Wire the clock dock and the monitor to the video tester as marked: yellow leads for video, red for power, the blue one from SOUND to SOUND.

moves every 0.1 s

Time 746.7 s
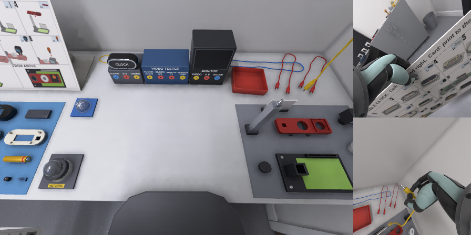C561 R579515339505599516585488551001t515529590i516547591m506538552e604503269 L339635173501600499600499499000t514462603i519453604m505452604e427568148 E500549

hold
hold
hold
hold
hold
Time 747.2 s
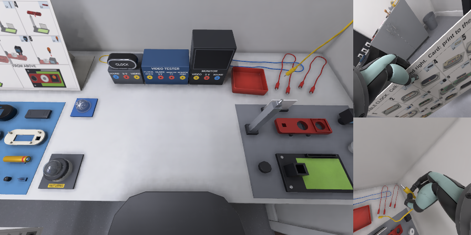C561 R579515339505599516585488551001t515529590i516547591m506538552e604503269 L339635173501600499600499499000t514462603i519453604m505452604e427568148 E500549

hold
hold
hold
Lt504478488m499507497
hold
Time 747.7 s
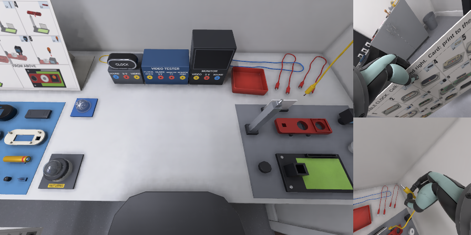C561 R579515339505599516585488551001t515529590i516547591m506538552e604503269 L339635173501600499600499499000t514462603i519453604m505452604e427568148 E500549

hold
hold
hold
hold
Rt502507496
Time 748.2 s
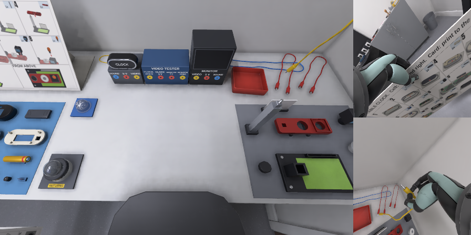C561 R579515339505599516585488551001t515529590i516547591m506538552e604503269 L339635173501600499600499499000t514462603i519453604m504452604e427568148 E500549

hold
hold
hold
hold
hold
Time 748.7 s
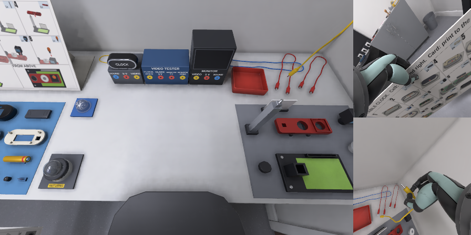C561 R579515339505599516585488551001t516529590i516547591m506538552e604503269 L339635173501600499600499499000t514462603i519453604m504452604e427568148 E500549

hold
hold
hold
hold
hold
